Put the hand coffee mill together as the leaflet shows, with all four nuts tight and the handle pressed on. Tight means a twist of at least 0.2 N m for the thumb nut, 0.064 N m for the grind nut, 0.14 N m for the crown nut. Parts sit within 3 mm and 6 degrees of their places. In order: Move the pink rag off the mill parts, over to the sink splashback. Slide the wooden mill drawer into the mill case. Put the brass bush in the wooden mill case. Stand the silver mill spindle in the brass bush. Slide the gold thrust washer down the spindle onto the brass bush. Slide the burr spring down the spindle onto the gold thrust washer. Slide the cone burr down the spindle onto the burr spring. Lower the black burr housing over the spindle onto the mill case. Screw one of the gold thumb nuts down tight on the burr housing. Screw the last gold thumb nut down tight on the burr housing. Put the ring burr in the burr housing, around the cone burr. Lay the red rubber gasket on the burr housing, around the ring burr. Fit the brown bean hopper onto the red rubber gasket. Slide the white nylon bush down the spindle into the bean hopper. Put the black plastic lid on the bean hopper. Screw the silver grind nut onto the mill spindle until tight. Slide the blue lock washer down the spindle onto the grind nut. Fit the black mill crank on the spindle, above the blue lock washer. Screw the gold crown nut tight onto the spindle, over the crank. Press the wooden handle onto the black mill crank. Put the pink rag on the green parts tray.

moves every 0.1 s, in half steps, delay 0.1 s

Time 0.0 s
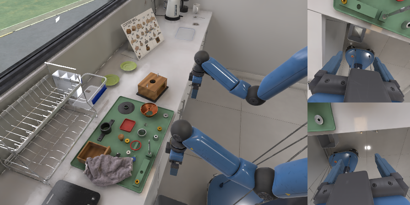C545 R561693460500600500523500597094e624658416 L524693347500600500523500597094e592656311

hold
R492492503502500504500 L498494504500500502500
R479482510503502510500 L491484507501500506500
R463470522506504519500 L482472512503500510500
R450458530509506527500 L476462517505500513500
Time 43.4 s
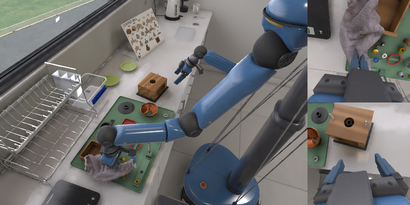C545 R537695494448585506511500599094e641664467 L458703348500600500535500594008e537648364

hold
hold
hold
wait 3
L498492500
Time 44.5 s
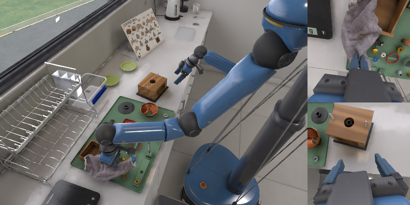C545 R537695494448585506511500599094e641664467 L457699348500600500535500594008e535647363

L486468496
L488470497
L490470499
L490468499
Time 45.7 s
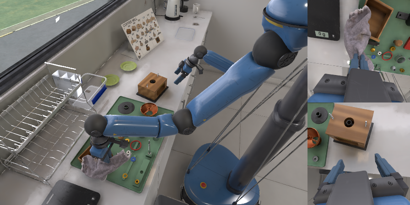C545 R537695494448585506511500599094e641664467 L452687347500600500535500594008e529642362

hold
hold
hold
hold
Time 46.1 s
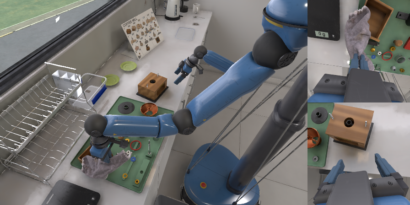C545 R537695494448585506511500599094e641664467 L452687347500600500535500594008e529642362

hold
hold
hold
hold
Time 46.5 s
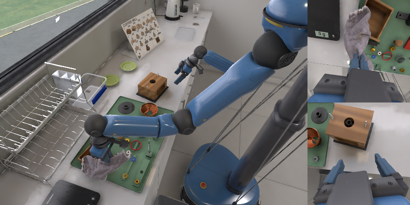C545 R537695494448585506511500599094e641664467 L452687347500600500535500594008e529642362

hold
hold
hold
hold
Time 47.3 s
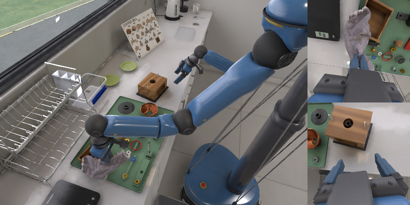C545 R537694496448585507514500599094e641664467 L452688347498600500535501594008e530643363

R510480537502516502500 L492520497499500512500
R511480542502518502500 L493522495498500514500
R509478541502520504500 L495522495499500512500
R509478539502520504500 L495524493499500512500
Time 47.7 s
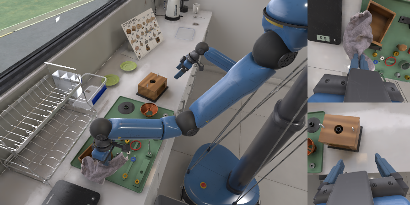C545 R539689505447583515527500596094e641664468 L450692346489599498534505594008e534646363

R511478540502518502500 L493524491498500514500
R511478542502518502500 L493524491498500516500
R509478541502518504500 L495522491496500516500
R509478539502518504500 L497522490496500518500
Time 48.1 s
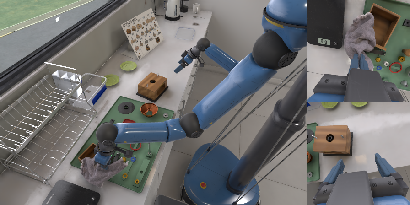C545 R541685513448582522539500592094e640664468 L449697344480598497534510594008e537648363

R511478540502520502500 L497520488498500518500
R513478540502520502500 L497518488498500518500
R513478542502518504500 L497518488498500520500
R509476541502518504500 L498516486498500520500
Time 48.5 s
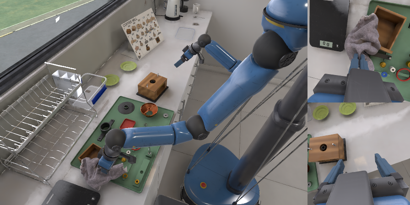C545 R544680523449580531553500585094e638664469 L448702341465594495532517593008e546653364

R509476539502518502500 L498514486496500518500
R508482531502514502500 L499512490496500516500
R507488523502510502500 L501508494499500512500
L500504496499500506500
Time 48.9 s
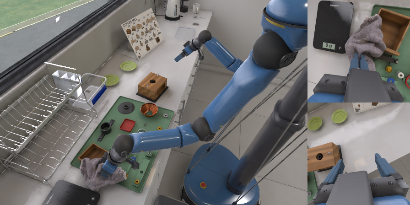C545 R545676529451579537561501579094e636664471 L448705339456589493530522593008e550655364

R502498502500502500500
hold
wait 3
R498500500
hold
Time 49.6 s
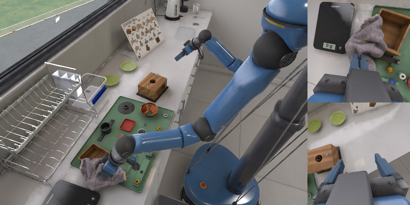C545 R546676530452579538562501578094e636664471 L448705339454589493529523593008e552656364

hold
hold
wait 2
R502498500e496512503 Le500512500
Re491522505 Le500522500
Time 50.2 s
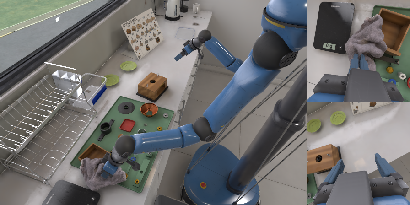C545 R545676530452579538562501578094e636664471 L448705339454589493529523593008e552656364

R500498500e487526506 L500498500e498528500
Re485528508 Le498528500
Re483532510 Le496532500
Re480534512 Le494534497
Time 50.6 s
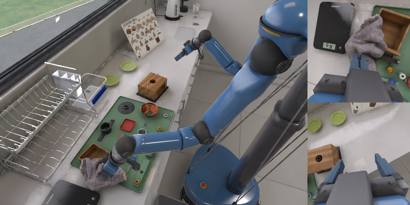C545 R545676530452579538562501578094e633669472 L448705339454589493529523593008e551661364

R500498500e478536511 Le494536497
Re476536513 Le492538497
Re474536515 Le492538497
Re474536515 Le490536497
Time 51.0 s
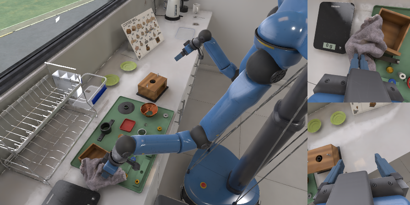C545 R545676530452579538562501578094e629677475 L448705339454589493529523593008e550669364

Re474534515 Le490536497
Re474532515 Le490534497
Re476528513 Le490530497
R500500500e478524511 L500500500e492524497
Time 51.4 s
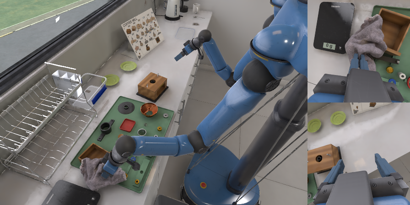C545 R545676530452579538562501578094e623684478 L448705339454589493529523593008e548677363

Re483520510 Le492520497
Re487514508 Le494516497
hold
Re496506502 Le498506500
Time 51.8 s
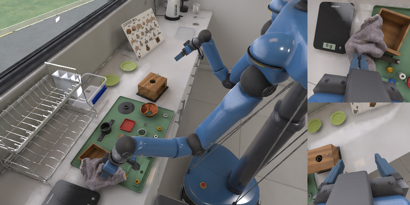C545 R545676530452579538562501578094e619689481 L448705339454589493529523593008e546682363

hold
hold
R500500500
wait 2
L500500502 B500500501
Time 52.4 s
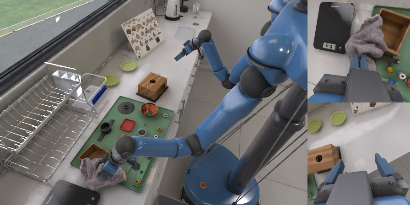C545 R545676530452579538562501578094e619689481 L448705339454589493529523593008e546683363

L495500505500502500500 B500499503
L491500509 B501497506
L488500515500504500500 B501496509
L485500520500506500500 B501494511
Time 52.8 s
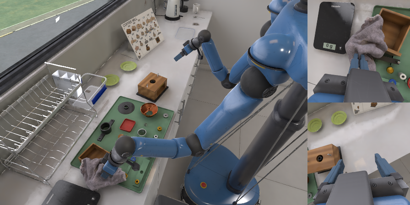C545 R544676529451579537561501579094e618689481 L447705338454589493529522593008e546682363

L483500524500506500500 B501493514
L481498528500506502500 B502492516
L478498532500506502500 B502491518
L474500533500508500500 B502490520
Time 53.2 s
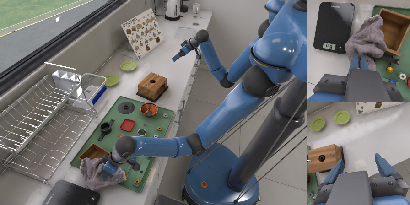C545 R540676528450579535558501582094e616689483 L447705339454588493529523593008e547681363

L474500535500508500500 B503490522
L473500537500510500500 B503490522
L471500537500510500500 B502489522
L471498537500508500500 B502489523
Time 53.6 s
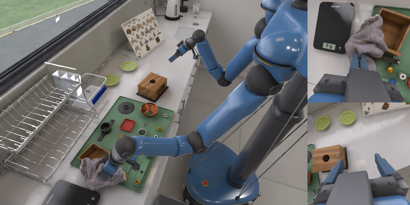C545 R533676527448579532552501585094e613689487 L447705339454589493530523593008e547679364

L474498535500508500500 B503489523
L474498535500510500500 B503490521
L476500533500508500500 B502490520
L476500529500506502500 B502491518
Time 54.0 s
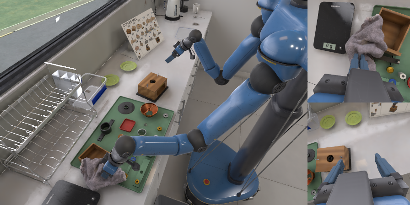C545 R527676524446579528546501589094e609689490 L448705339455589493530523593008e547677364

L481500526502506502500 B502492516
L483498522502506500500 B502494514
L486500518500504500500 B501495512
L488500513500504500500 B501496509
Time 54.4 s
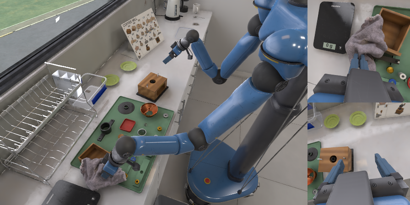C545 R523676522444579525542501591094e606689492 L448705338454589493529522593008e548675365

L495500507 B500497506
L497498506
L497498506 B500499501
L497498506500502500500 B501500501
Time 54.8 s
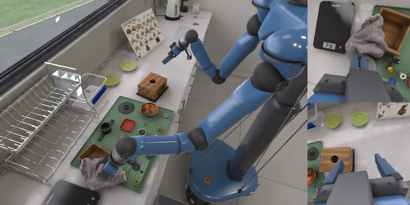C545 R522676522444579524541501591094e605689493 L448705338454589493529522593008e549675365

L497500510 B501500503
L495500511 B500501504
L494500513500502500500 B500500505
L496500516 B501500506
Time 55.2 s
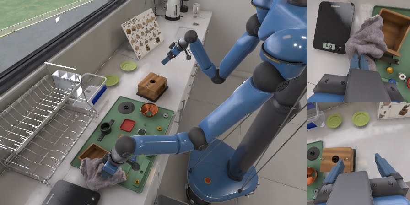C545 R520676520444579524540501592094e604689492 L447705339454589493529522593008e548674365

L496498520500504500500 B501500507
L493500525 B501501508
L491500527500504500500 B502501510
L490500529500506500500 B502501511
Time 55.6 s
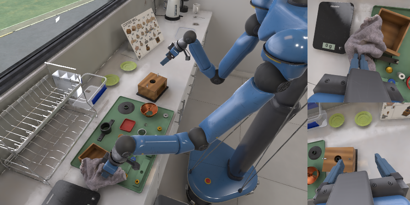C545 R518676517443579522537501593094e602689491 L448705339454589493529522593008e548674364

L488500531500506502500 B502501512
L488500535500504502500 B502501513
L489498539500506500500 B502500514
L487498541500506500500 B502500515
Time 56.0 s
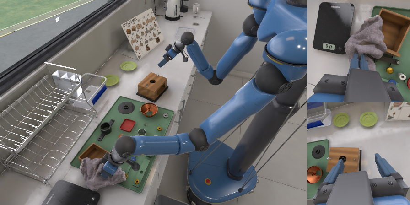C545 R514676513442579520534501594094e599689490 L447705339454588493529522593008e549674364

L487500545500506500500 B502501516
L486500547500508500500 B502502516
L484500548500508500500 B503501517
L484500548500508500500 B503501519
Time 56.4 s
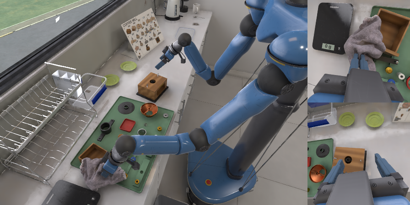C545 R509676507441579518530501595094e596689488 L447705340454589493530522593008e549673363

L483498554500508500500 B503501520
L483498556500508500500 B503501520
L481498556500508500500 B503501521
L481500558500508500500 B503502521
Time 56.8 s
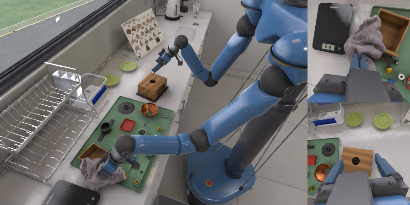C545 R503676499441579514524501597094e591689486 L447705340454589493530523593008e550673362

L481500560500510500500 B503502522
L480500562500510500500 B503501523
L480498562502510500500 B504501523
L480498564502510502500 B504501523
